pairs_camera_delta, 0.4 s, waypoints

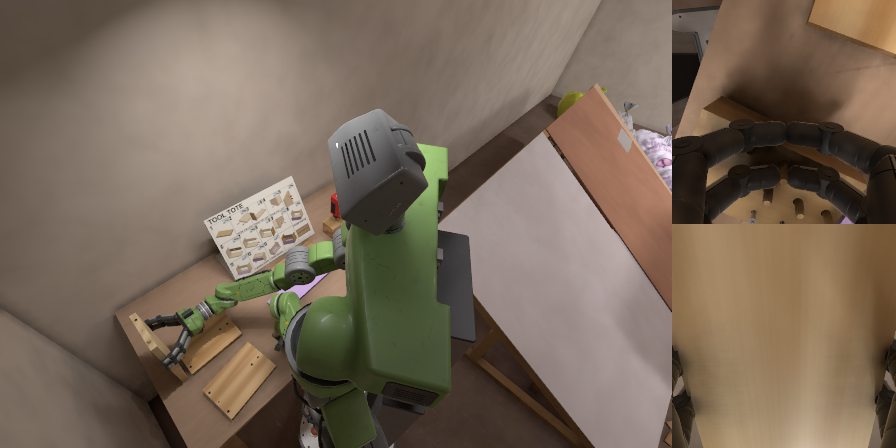R -550 370 959, -69 50 -53, 72 53 -45, 126, tips 18 -76 144, 18 76 144, -18 76 145, -18 -76 145. L -161 415 1129, -4 68 74, -94 -27 20, 0, tips 18 7 130, 18 -5 129, -18 -10 130, -18 10 130. Base. Camera 1158, 3 -68 -74

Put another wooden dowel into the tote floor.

R: position x=+0 y=+1 z=+1 rotation rx=+0.0 ry=+0.1 rz=+0.0 grip=-5 thumb thumb_x=+0 thumb_y=+22 thumb_z=+6 index index_x=+1 index_y=-31 index_z=+7 middle middle_x=+1 middle_y=-42 middle_z=+8 ring ring_x=+1 ring_y=+39 ring_z=+8 | L: position x=-84 y=-73 z=-102 rotation rx=+0.4 ry=-3.5 rz=-4.3 thumb thumb_x=+0 thumb_y=-2 thumb_z=-1 index index_x=+0 index_y=+2 index_z=-1 middle middle_x=+0 middle_y=+5 middle_z=-2 ring ring_x=+0 ring_y=-5 ring_z=-2 | base forward=+0 left=+0 turn_left=+0.0
